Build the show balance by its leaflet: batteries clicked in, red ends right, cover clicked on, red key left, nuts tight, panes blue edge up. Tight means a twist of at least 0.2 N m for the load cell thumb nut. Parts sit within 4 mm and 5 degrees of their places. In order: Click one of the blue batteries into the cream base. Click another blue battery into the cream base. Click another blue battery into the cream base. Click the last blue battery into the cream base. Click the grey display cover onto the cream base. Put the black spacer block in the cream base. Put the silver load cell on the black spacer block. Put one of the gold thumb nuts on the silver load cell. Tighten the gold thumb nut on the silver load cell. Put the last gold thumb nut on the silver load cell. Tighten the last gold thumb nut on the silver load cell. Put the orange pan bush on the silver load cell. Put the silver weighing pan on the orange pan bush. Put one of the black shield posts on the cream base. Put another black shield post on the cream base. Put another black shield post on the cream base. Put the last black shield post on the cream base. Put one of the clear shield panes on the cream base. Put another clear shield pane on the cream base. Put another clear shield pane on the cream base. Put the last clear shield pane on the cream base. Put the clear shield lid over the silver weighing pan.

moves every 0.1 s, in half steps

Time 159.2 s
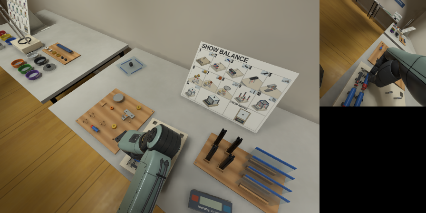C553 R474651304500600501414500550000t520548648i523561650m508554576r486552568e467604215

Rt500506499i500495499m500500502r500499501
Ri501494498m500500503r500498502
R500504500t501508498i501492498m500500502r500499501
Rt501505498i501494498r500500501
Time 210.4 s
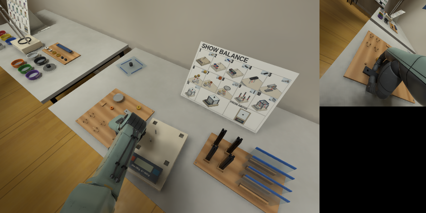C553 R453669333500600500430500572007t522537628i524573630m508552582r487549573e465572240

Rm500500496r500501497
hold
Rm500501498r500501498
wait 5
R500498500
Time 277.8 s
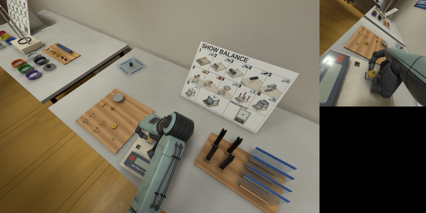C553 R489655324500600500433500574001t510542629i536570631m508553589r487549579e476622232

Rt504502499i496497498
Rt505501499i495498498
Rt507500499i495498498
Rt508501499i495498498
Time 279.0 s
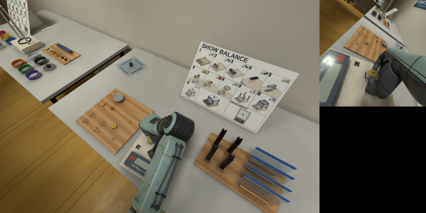C553 R489655324500600500433500574014t523533629i524579631m508553589r487549579e476622232

Rt488501500i511498500
Rt486503500i513495500
Rt490504500i508494500
Rt497505499i503494499
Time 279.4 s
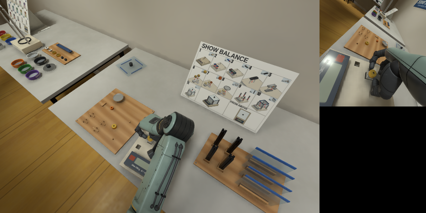C553 R489655324500600500433500574009t508536629i538575631m508553589r487549579e476622232

Rt503507499i498493498
Rt505508499i496493498
Rt505505500i496495499
Rt504502500i496497499
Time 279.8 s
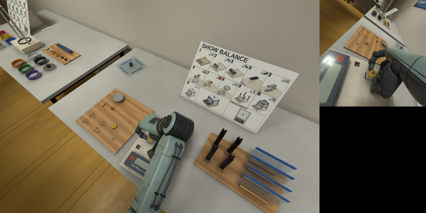C553 R489655324500600500433500574001t510541629i537570631m508553589r487549579e476622232

Rt505501499i495497498
Rt506501499i495498498
Rt507501499i494498498
Rt508501498i494498498
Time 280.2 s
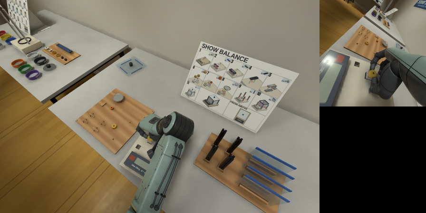C553 R489655324500600500433500574005t513539629i533573631m508553589r487549579e476622232

Rt508502498i494497498
Rt508503498i495496498
Ri497496498
Rt503498500i498501500
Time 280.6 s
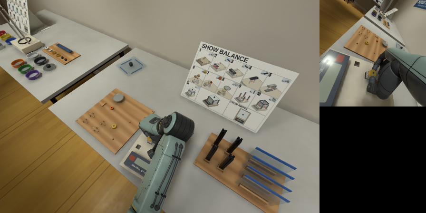C553 R489655324500600500433500574008t521537629i524575631m508553589r487549579e476622232

Rt502497500i500504500
Rt501497500i501505500
Rt497498500i504503500
Rt490500500i509500500
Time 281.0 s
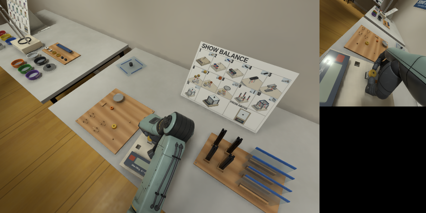C553 R489655324500600500433500574014t522533629i525579631m508553589r487549579e476622232

Rt486502500i512496500
Rt487504500i510494500
Rt494505499i505494499
Rt500506499i499493499
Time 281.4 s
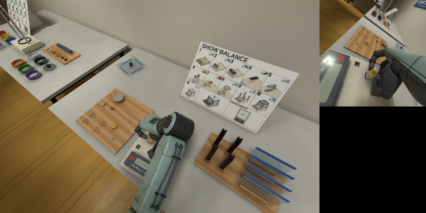C553 R489655324500600500433500574009t508536629i538575631m508553589r487549579e476622232

Rt504507499i496493498
Rt505506500
Rt505503500i497496499
Ri497497498
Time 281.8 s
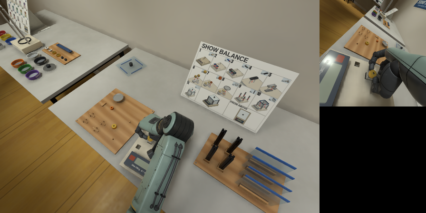C553 R489655324500600500433500574001t510542629i536571631m508553589r487549579e476622232

Rt505501499i495498498
Rt507500499i494498498
Rt508500498i494498498
Rt508501498i494497498
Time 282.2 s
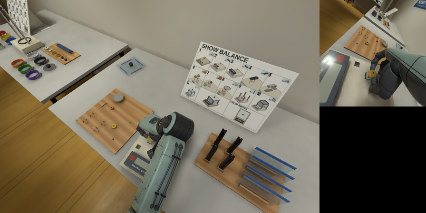C553 R489655324500600500433500574006t515538629i531573631m508553589r487549579e476622232

Rt508502498i495497498
Ri496496498
Rt504498500i497500500
Rt502497500i498503500
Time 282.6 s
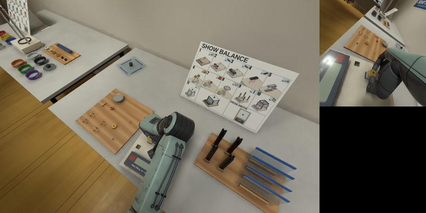C553 R489655324500600500433500574008t521537629i525575631m508553589r487549579e476622232

Rt501497500i499505500
Rt498498500i502504500
Rt493499500i507501500
Rt488501500i512497500
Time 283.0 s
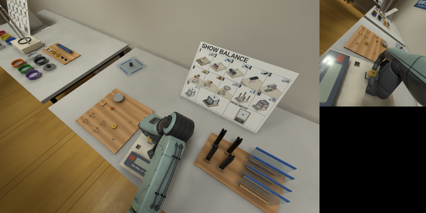C553 R489655324500600500433500574014t520533629i527579631m508553589r487549579e476622232

Rt487504500i513494500
Rt491505500i507494500
Rt498506500i501494499
Rt503507499i497493498
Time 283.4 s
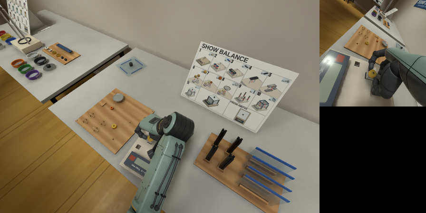C553 R489655324500600500433500574006t507538629i538573631m508553589r487549579e476622232

Rt505507499i496493498
Rt504504499i496496498
Rt504502499
Rt505501499i495498498
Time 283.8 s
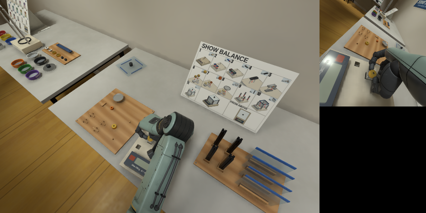C553 R489655324500600500433500574001t510541629i536571631m508553589r487549579e476622232

Rt507501499i495498498
Rt508501499i494498498
Rt508501498i494497498
Rt508502498i494497498
